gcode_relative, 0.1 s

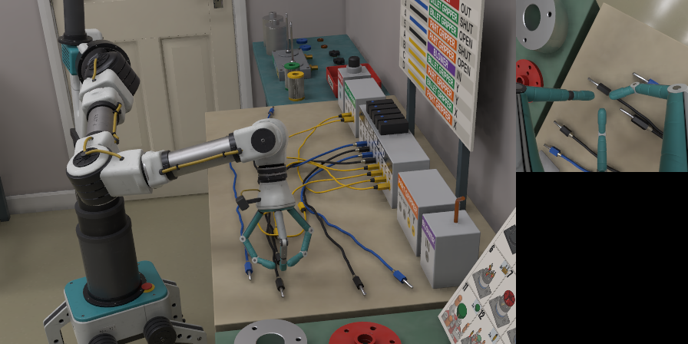R 235 -784 19, -10 -35 -93, 26 89 -37, 29, tips 0 -21 167, 18 10 168, -18 11 168. Base. Camera -250 -1905 877, 33 83 -45, 91 -40 -6

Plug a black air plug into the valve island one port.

G91 G1 X-2.3 Y-2.8 Z-5.4 A0.7 B-0.1 C0.1 S23.8
M100 (thumb) 0.0 -0.5 2.0
M100 (index) 1.8 0.9 2.0
M100 (middle) -0.8 0.9 2.0
